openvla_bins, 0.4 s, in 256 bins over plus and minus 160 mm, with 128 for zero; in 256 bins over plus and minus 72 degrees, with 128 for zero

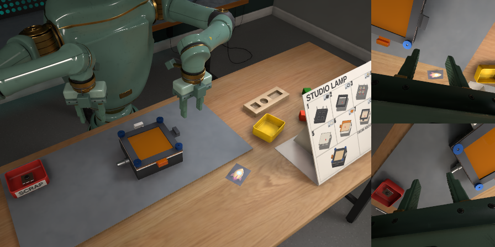R -282 -17 964, 0 73 69, 100 -5 5, 50. L 19 -43 988, -1 73 69, 80 -41 45, 50. Base. Camera 828, -1 -73 -69

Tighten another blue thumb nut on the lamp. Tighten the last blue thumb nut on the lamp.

done
